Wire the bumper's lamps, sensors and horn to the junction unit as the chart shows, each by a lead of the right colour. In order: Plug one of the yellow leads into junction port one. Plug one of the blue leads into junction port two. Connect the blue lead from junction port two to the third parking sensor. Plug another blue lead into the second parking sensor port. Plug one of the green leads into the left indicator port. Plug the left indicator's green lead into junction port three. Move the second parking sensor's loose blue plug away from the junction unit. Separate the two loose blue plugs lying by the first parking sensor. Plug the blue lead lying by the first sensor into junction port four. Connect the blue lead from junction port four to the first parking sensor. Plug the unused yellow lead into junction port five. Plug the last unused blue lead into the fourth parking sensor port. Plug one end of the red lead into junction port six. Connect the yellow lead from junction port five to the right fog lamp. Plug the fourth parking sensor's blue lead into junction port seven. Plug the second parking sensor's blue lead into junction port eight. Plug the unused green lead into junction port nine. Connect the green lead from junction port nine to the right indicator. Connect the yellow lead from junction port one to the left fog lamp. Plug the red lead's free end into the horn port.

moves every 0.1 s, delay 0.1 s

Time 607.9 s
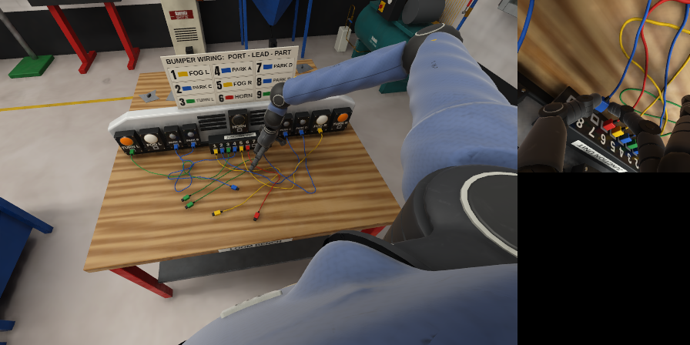C553 R505707442487597520440509421064t500485675i515626655m485518678e603564392 E470553

R493504496500513500500
R496501497500508500500
R498500497500503500500
hold
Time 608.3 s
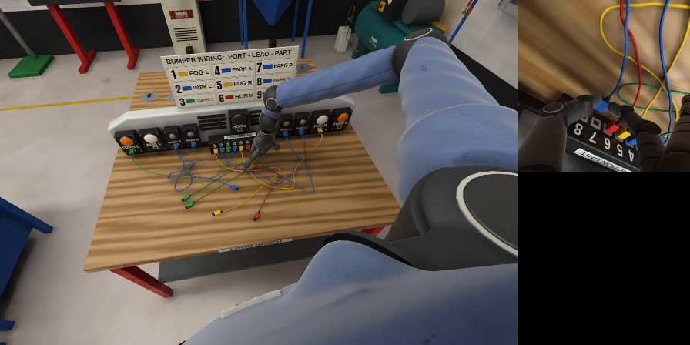C553 R503710441491597521427508433064t500485675i515626655m485518678e600567393 E470553

hold
hold
R494498502501500501500
R488498505
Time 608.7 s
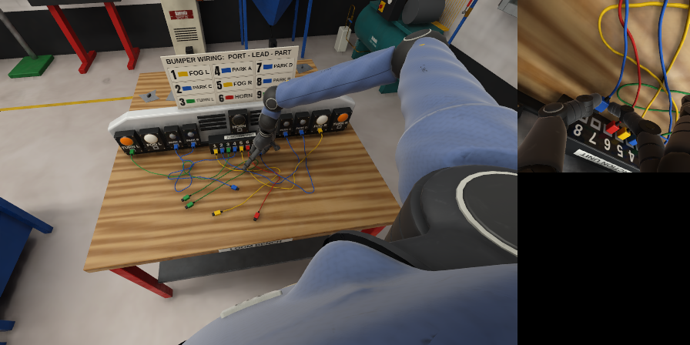C553 R503710441491597522426508433064t500485675i515626655m485518678e599567393 E470553

R486498506502500501500e489502504
R487497507e490500504
R492497507e492500503
R496498506501499501500
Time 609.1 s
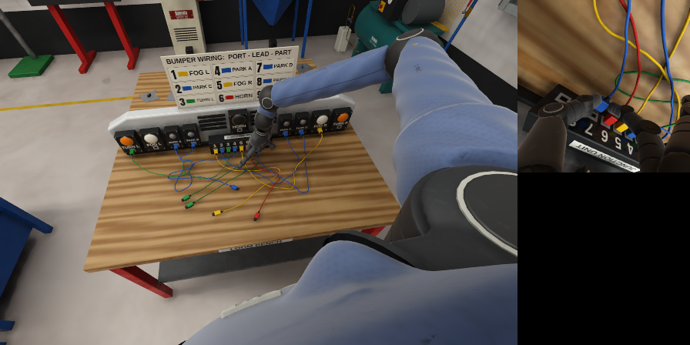C553 R497710444489597523426508433064t500485675i515626655m485518678e596568394 E470553

R498498503
hold
hold
hold
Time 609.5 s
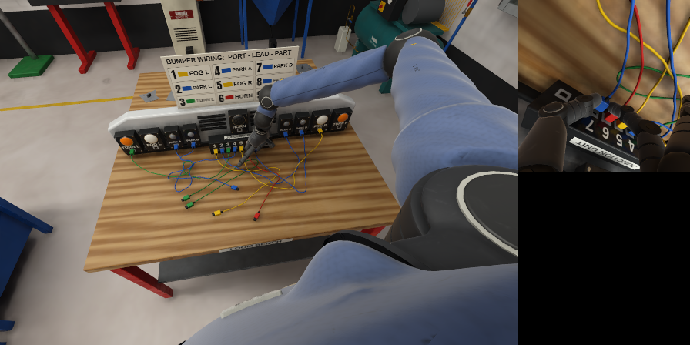C553 R497710446488596524427508433064t500485675i515626655m485518678e595568395 E470553

R499499505500499499500
R499499510501498498500
R499498507501499498500
R499498503
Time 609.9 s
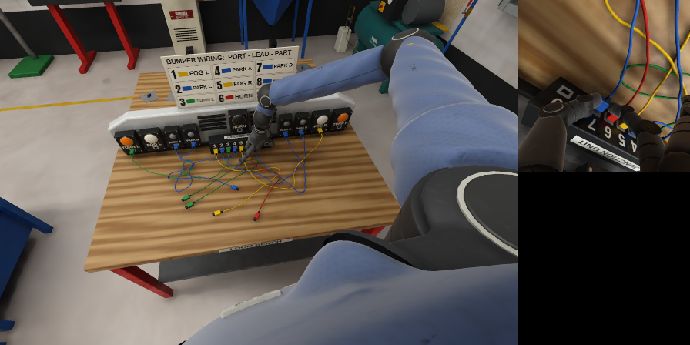C553 R497710448489596524428509431064t500485675i515626655m485518678e593568395 E470553

hold
hold
R499498500
R499498499
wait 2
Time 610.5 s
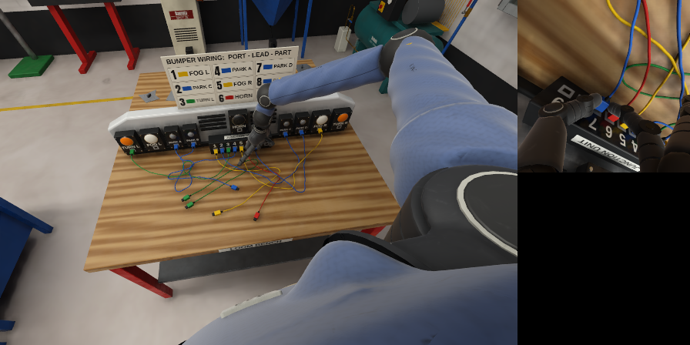C553 R496710448490596524428510431064t500485675i515626655m485518678e593568396 E470553

Rt500488500m500504500
Rt500489499m500505500
Rt500490498m500507500
Rt500495500m500508501
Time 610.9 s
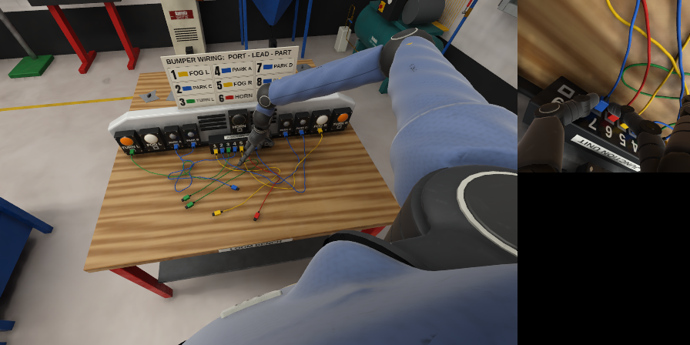C553 R497710448490596524428510431072t500478675i515626655m485518677e593568395 E470553

Rt500500501
R499498498t500503501m500506502
Rm500503503
Rm500499502
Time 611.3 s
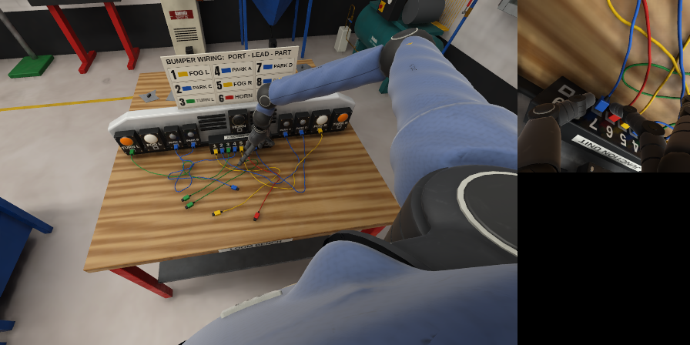C553 R497710448490596524428510432076t500475675i515626655m485522677e593568395 E470553

Rm500496502
Rm500495501
Rm500494499
Rt500500501m500496498
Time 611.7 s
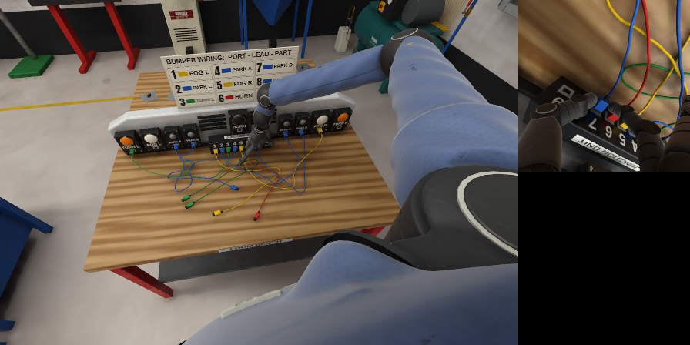C553 R497710448490596524428510431072t500477675i515626655m485518679e593568395 E470553

R500498498m500500497
R500495494m500506498
R501493491m500507499
R501497489499498497500m500504501
